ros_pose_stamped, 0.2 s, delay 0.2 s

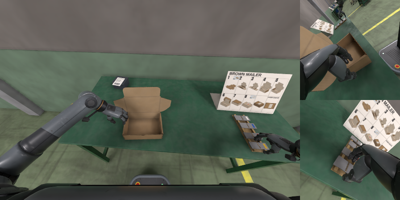R 316 -665 41, 0 0 -100, 100 -8 0, 54, tips 17 11 124, 27 82 125, 6 82 124, -13 41 67. L 429 188 121, 0 0 -100, -3 100 0, 40, tips 16 -18 124, 26 -75 125, 6 -75 124, -15 -75 121. Base. Head 0 49. Camera 128 0 665, 66 0 -75, 0 -100 0
right_pose: {position: {x: 0.3156, y: -0.6648, z: 0.0407}, orientation: {x: 0.734, y: 0.679, z: 0.001, w: 0.001}}
right_gripper: {position: 0.0540}
right_thumb: {thumb_x: 0.0168, thumb_y: 0.0112, thumb_z: 0.1238}
right_index: {index_x: 0.0267, index_y: 0.0815, index_z: 0.1246}
right_middle: {middle_x: 0.0056, middle_y: 0.0818, middle_z: 0.1244}
right_ring: {ring_x: -0.0131, ring_y: 0.0407, ring_z: 0.0665}
left_pose: {position: {x: 0.4291, y: 0.1882, z: 0.1206}, orientation: {x: 0.014, y: -1.000, z: -0.002, w: 0.002}}
left_gripper: {position: 0.0404}
left_thumb: {thumb_x: 0.0165, thumb_y: -0.0181, thumb_z: 0.1236}
left_index: {index_x: 0.0261, index_y: -0.0749, index_z: 0.1251}
left_middle: {middle_x: 0.0056, middle_y: -0.0751, middle_z: 0.1245}
left_ring: {ring_x: -0.0151, ring_y: -0.0753, ring_z: 0.1210}
base: {forward: 0.0000, left: 0.0000, turn_left: 0.000}
head: {pan: -0.002, tilt: 0.852}

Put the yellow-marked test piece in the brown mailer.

right_pose: {position: {x: 0.3138, y: -0.6631, z: 0.0312}, orientation: {x: 0.734, y: 0.679, z: 0.001, w: 0.001}}
right_gripper: {position: 0.0541}
right_thumb: {thumb_x: 0.0169, thumb_y: 0.0110, thumb_z: 0.1238}
right_index: {index_x: 0.0268, index_y: 0.0817, index_z: 0.1246}
right_middle: {middle_x: 0.0056, middle_y: 0.0816, middle_z: 0.1246}
right_ring: {ring_x: -0.0131, ring_y: 0.0409, ring_z: 0.0667}
left_pose: {position: {x: 0.4292, y: 0.1884, z: 0.1206}, orientation: {x: 0.014, y: -1.000, z: -0.002, w: 0.002}}
left_gripper: {position: 0.0407}
left_thumb: {thumb_x: 0.0166, thumb_y: -0.0182, thumb_z: 0.1236}
left_index: {index_x: 0.0261, index_y: -0.0748, index_z: 0.1251}
left_middle: {middle_x: 0.0056, middle_y: -0.0757, middle_z: 0.1251}
left_ring: {ring_x: -0.0154, ring_y: -0.0746, ring_z: 0.1212}
base: {forward: 0.0001, left: 0.0000, turn_left: 0.000}
head: {pan: -0.005, tilt: 0.854}
